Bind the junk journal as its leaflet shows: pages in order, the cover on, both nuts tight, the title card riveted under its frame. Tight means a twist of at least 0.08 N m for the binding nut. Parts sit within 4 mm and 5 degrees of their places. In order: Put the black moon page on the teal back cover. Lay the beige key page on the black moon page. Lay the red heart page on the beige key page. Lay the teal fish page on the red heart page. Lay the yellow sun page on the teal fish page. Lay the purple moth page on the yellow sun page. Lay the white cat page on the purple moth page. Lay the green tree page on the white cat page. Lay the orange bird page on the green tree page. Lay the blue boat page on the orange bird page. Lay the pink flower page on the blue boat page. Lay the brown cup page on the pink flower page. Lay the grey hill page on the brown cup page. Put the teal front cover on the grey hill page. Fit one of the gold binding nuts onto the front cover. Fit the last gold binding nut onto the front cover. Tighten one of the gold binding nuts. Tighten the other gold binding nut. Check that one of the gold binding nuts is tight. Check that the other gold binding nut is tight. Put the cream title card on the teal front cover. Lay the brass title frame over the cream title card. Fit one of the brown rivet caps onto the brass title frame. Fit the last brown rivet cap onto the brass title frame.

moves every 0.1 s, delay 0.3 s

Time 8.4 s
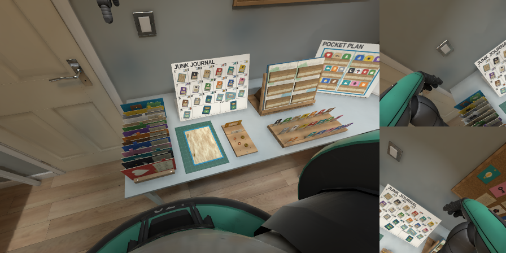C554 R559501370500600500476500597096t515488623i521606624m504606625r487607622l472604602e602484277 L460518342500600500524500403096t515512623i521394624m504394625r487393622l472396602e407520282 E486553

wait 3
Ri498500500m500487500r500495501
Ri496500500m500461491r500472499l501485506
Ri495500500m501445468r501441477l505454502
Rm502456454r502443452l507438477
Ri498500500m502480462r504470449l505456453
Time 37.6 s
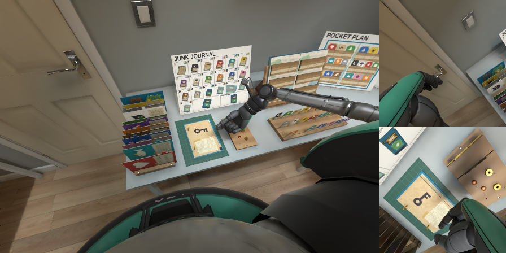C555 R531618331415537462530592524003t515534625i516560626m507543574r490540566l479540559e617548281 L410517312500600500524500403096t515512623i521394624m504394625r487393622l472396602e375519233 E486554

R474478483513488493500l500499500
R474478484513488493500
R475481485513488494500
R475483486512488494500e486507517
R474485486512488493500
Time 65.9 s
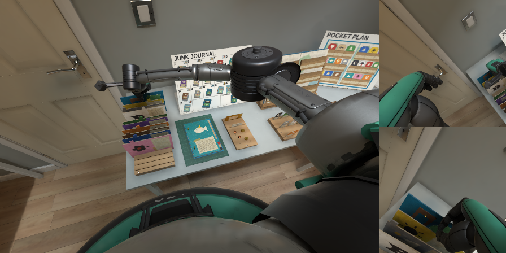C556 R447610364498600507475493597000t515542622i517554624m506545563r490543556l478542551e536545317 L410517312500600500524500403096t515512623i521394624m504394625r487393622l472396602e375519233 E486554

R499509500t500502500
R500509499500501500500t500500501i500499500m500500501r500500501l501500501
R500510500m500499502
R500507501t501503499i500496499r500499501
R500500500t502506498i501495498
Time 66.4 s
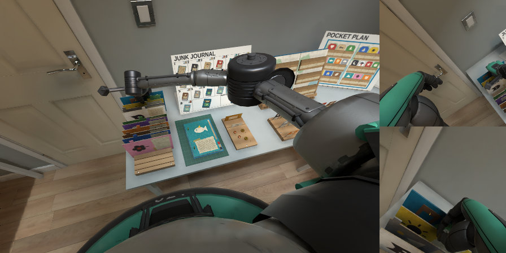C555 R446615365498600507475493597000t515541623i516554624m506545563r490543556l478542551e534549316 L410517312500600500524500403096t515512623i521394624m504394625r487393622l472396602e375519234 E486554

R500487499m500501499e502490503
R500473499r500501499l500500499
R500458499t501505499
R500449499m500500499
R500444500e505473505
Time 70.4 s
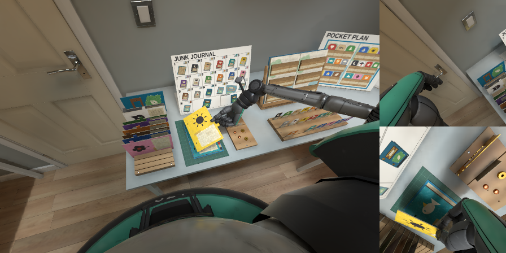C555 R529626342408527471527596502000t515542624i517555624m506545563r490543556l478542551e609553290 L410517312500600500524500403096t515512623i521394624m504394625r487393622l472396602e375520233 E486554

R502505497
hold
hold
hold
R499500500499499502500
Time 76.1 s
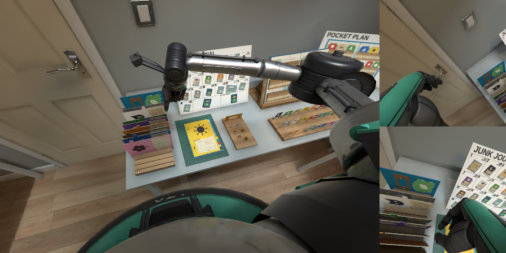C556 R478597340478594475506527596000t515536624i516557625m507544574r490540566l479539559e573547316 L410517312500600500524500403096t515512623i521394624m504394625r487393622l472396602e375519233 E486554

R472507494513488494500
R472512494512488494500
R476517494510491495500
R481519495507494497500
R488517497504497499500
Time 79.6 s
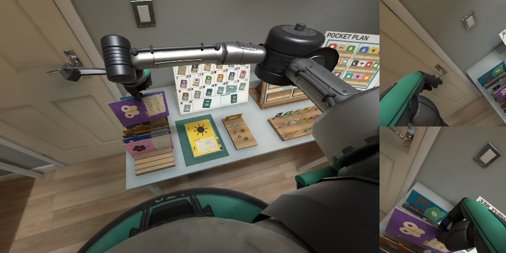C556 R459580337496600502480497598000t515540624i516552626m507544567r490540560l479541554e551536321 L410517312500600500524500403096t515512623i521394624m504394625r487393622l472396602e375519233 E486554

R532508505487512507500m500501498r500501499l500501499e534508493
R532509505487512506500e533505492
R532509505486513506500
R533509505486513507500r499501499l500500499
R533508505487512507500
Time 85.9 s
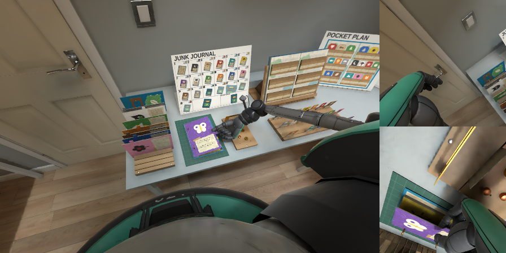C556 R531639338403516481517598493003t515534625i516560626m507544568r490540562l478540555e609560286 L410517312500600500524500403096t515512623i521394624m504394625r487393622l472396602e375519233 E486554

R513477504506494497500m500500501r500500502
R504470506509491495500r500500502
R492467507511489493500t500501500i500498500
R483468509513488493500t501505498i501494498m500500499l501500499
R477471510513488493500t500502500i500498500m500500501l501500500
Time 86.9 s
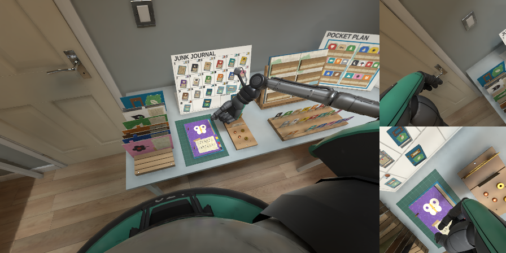C556 R527617344416539463530591528000t515536624i516557626m506544574r490540566l479539560e611551288 L410517312500600500524500403096t515512623i521394624m504394625r487393622l472396602e375519233 E486554

R468478510513488493500
R468480509513488493500
R468481507513488493500
R469483507513488493500
R470485506513488493500
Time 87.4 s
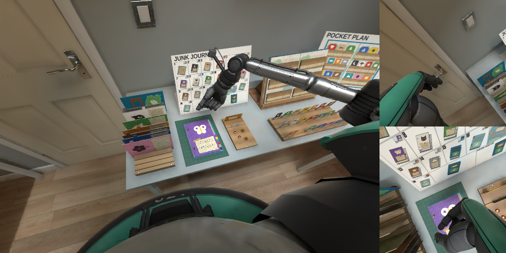C556 R510607349432559457532577556000t515536625i516558626m506544575r490540566l479539560e602552299 L410517312500600500524500403096t515512623i521394624m504394625r487393622l472396602e375519233 E486554

R469487506513488493500
R468489505513488493500e473494517
R469491504513488493500e472493516
R469493503513488493500e472494514
R470495501513488493500
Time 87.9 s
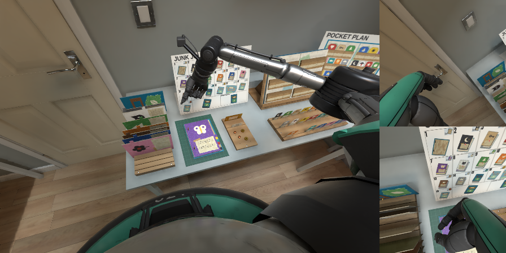C555 R494599353451577460525556579000t515536625i516558626m506544575r490540566l479539560e588551309 L410517312500600500524500403096t515512623i521394624m504394625r487393622l472396602e375519233 E486554

R471497500513488493500
R471500499513489493500
R472502498513488493500
R472501498513488493500
R471502498513488493500
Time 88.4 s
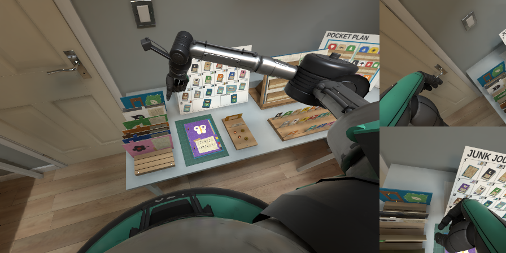C556 R477597354472592473510531595000t515536625i516558626m506544575r490540566l479539560e570548317 L410517312500600500524500403096t515512623i521394624m504394625r487393622l472396602e375519233 E486554

R471503497513488493500
R471504497513488493500e473496502
R470507496513488494500e471496501
R470512496513489494500e471499499
R475517495510491495500
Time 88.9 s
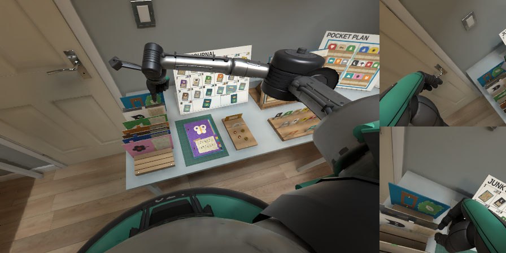C556 R464599354488599489492510599000t515536625i516558626m506544575r490540566l479539560e558547319 L410517312500600500524500403096t515512623i521394624m504394625r487393622l472396602e375519233 E486554

R481520495507494497500
R488517497504497498500
R494512498
R498506499
hold
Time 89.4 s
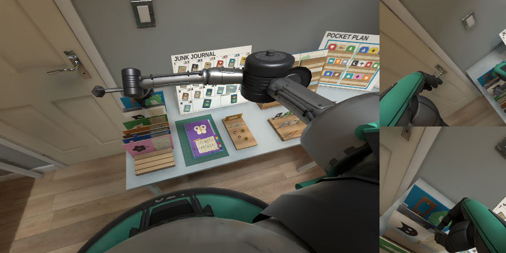C555 R451607353498600506476494597000t515536625i516558626m506544575r490540566l479539560e544548318 L410517312500600500524500403096t515512623i521394624m504394625r487393622l472396602e375520233 E486554

hold
R500505501
R500510501
R500513501
R500512501
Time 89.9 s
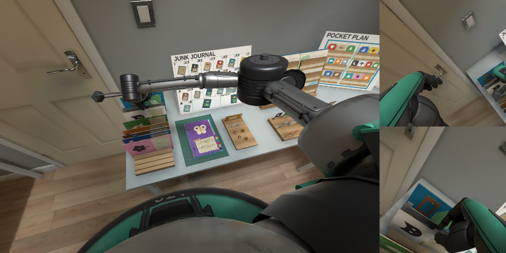C555 R450610353499600507476493597000t515536625i516558626m506544575r490540566l479539560e541550317 L410517312500600500524500403096t515512623i521394624m504394625r487393622l472396602e375520233 E486554

R500510501
R499508502
R499506501
R499504500
hold
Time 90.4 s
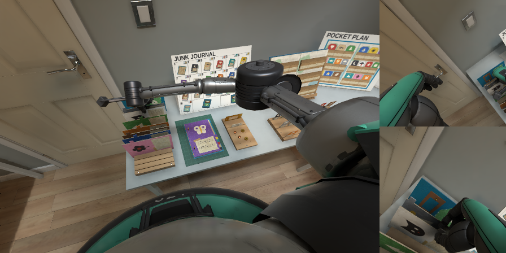C556 R450616353499600507476493597000t515536625i516558626m506544575r490540566l479539560e541552316 L410517312500600500524500403096t515512623i521394624m504394625r487393622l472396602e375519233 E486554

hold
R500500500t500503500i501496500
Rt500505500i501494500
Rt500505500i501494499
Rt500502499
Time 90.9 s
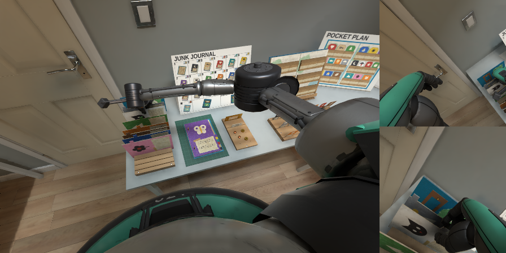C556 R449617354499600507476493597000t515537625i516557626m506544575r490540566l479539560e540553316 L410517312500600500524500403096t515512623i521394624m504394625r487393622l472396602e375519233 E486554

Rt501506497i501493497m500500498r500500499l500500499
Rt501510497i502490497m500500497r500500497l500500497
R500497500i501491497m500500497
R500486500t500509497m500500497r500500497l501500497e502492503
R500472500m500500497r500500497e504486505
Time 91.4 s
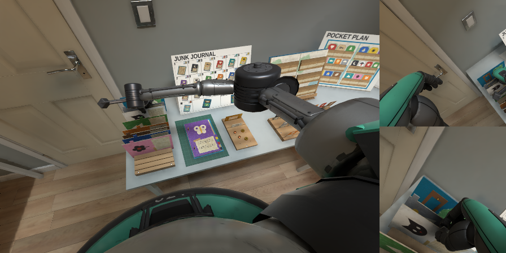C556 R449617354499600507476493597000t515540624i517552625m506544573r490540565l479539559e540553316 L410517312500600500524500403096t515512623i521394624m504394625r487393622l472396602e375519233 E486554

R500459501t501508497m500500497l501501498e505481506
R500450501500499500500m500500497r500500497l500500498e505478506
R500445500e504475506
R502444500499501500500m500500497r500501497l500500498e503474505
R508450500497503501500e507479504
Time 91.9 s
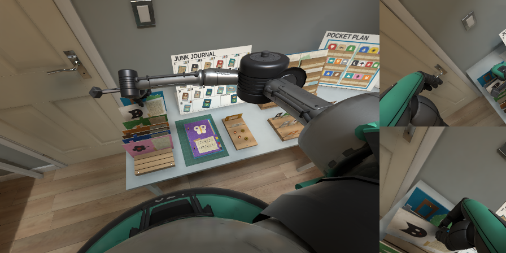C556 R449601354498600507475493597000t515540624i516552626m506544568r490540560l479540555e542545318 L410517312500600500524500403096t515512623i521394624m504394625r487393622l472396602e375519233 E486554

R516460501494506503500m500500497r500501498l500501498e515486503
R525481501490509505500e521496503
R531498501488511506500
R533507501487512506500m500501499r500502499l500501499
R533507501487513506500
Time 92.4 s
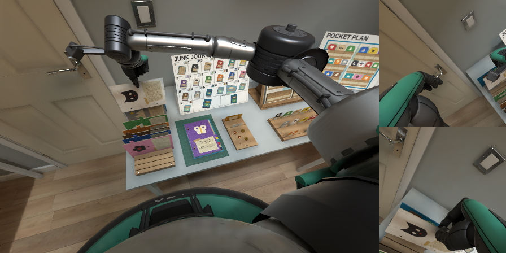C555 R454579354495600501481498598000t515540624i516552626m506544564r490541557l478540552e546537320 L410517312500600500524500403096t515512623i521394624m504394625r487393622l472396602e375520233 E486554

R532508501487513506500
R532509501487513507500
R533508501487512507500
R534508501487512506500e532505492
R534508501487512506500
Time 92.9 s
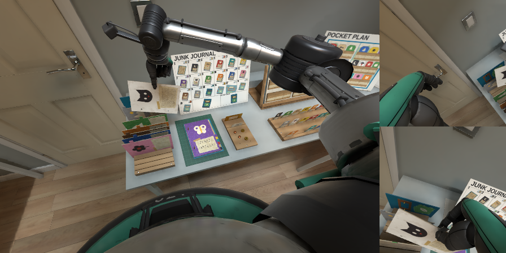C556 R471582353481596481503520598000t515540624i516552626m506545563r490543556l478542551e561541320 L410517312500600500524500403096t515512623i521394624m504394625r487393622l472396602e375519233 E486554

R533508500487512506500
R532509500487512506500
R531510499487512506500
R530512498487512506500
R530514497487512506500
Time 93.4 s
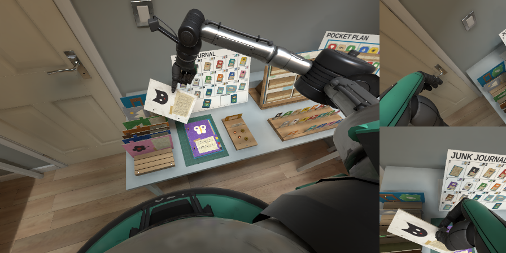C556 R490587353461585464522546586000t515540624i516552626m506545563r490543556l478542551e581546314 L410517312500600500524500403096t515512623i521394624m504394625r487393622l472396602e375520233 E486554

R529516497487512506500
R528516497488512507500
R527517497488512507500
R526519496488511506500
R524520496488511506500
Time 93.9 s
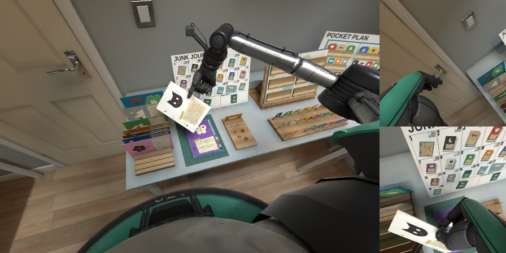C556 R505594351442570457533568566000t515540624i516552626m506545563r490543556l478542551e594550305 L410517312500600500524500403096t515512623i521394624m504394625r487393622l472396602e375520233 E486554

R522521495488511506500
R521523494488511506500
R520524493488511506500e513500487
R519524492488511505500
R519525491488511505500
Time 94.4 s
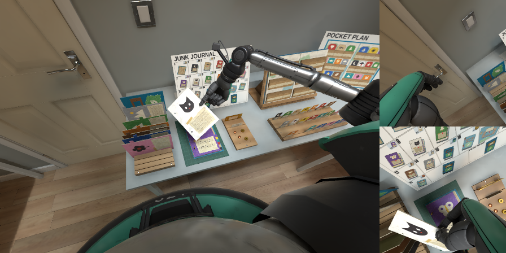C556 R516603349428554457535583544000t515540624i516552626m506545563r490543556l478542551e602552299 L410517312500600500524500403096t515512623i521394624m504394625r487393622l472396602e375520233 E486554

R518527491489511506500
R516529490489512506500t502509497i501492497
R515529489489511506500
R515529489489511505500
R512525491491510505500
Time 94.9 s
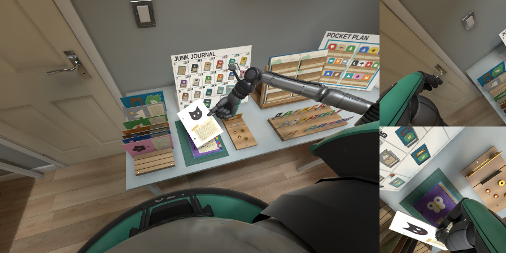C556 R525617345414536464532593517000t515540624i516552626m506545563r490543556l478542551e608553292 L410517312500600500524500403096t515512623i521394624m504394625r487393622l472396602e375519233 E486554

R509519493492508504500
R507513495494505503500
R505509497496503502500
R503505498
R501502499500501500500
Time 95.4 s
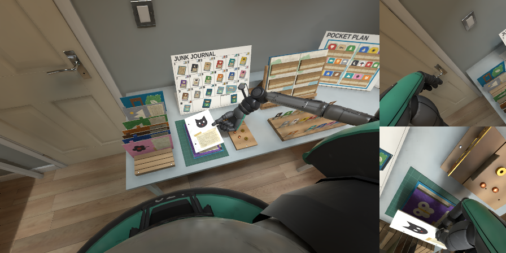C556 R531629340406522475524597495000t515540624i516552626m506545563r490543556l478542551e609557287 L410517312500600500524500403096t515512623i521394624m504394625r487393622l472396602e375519233 E486554

hold
hold
R498502500500499500500
R497505500
R497507500500499500500
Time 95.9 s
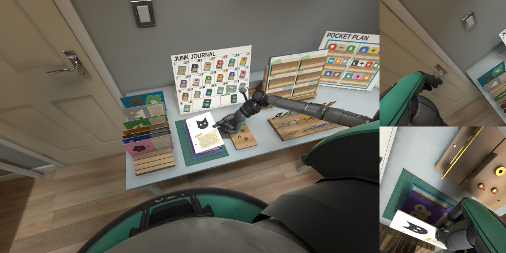C556 R532631340405521477523597493000t515540624i516552626m506545563r490543556l478542551e610558286 L410517312500600500524500403096t515512623i521394624m504394625r487393622l472396602e375519233 E486554

R498506500
R499505500
R499505499
R498504499
R498504499
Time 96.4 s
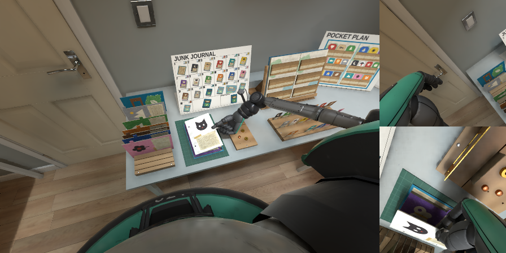C556 R531634340405521475523597493000t515540624i516552626m506545563r490543556l478542551e608560287 L410517312500600500524500403096t515512623i521394624m504394625r487393622l472396602e375519233 E486554

R499504500
R500505500
hold
hold
R500500500
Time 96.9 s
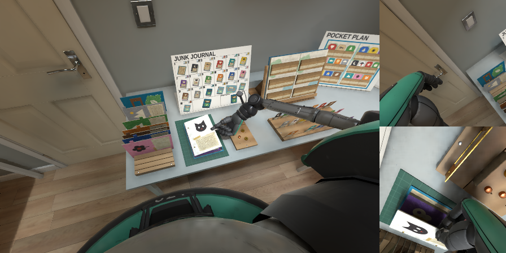C556 R530637339405521475523597493000t515540624i516552626m506545563r490543556l478542551e607561287 L410517312500600500524500403096t515512623i521394624m504394625r487393622l472396602e375519233 E486554

hold
Rt502507498i501494498
Rt500502499i500498499
Rt500499500i500501500
Rt500499500i500501500
Rt500498500i500502500
Rt500498500i499502500
Rt500495500i499506500m500500502r500499501l500499501
Rt500497500m500500504r500497503
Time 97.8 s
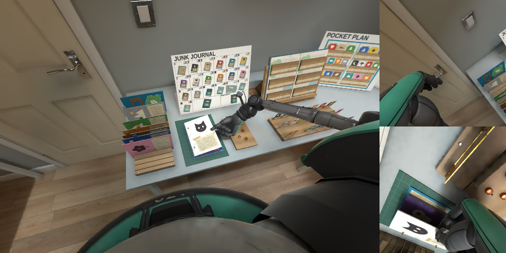C556 R530637339405521475523597493000t515539624i516554626m506545563r490543556l478542551e607561287 L410517312500600500524500403096t515512623i521394624m504394625r487393622l472396602e375519233 E486554

Ri500503500m500500505r500498506l501498505
Ri500501500m500499507r500499504l501499504
R501499500r500500503
R505498501m500500502r500500502l500500502
R510495502m500500502r500500502
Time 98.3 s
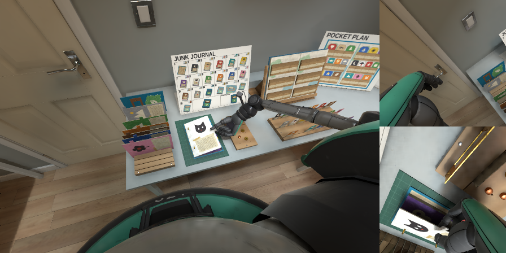C556 R530637339405521475523597493003t514535624i516559626m506545567r490540559l478540553e607561287 L410517312500600500524500403096t515512623i521394624m504394625r487393622l472396602e375519233 E486554

R514487504502497499500m500500502r500500502l500500502
R514477505505494497500r500500502
R504470505509491495500m500500501r500500502l500500502
R492467504512489494500
R483468504512488494500
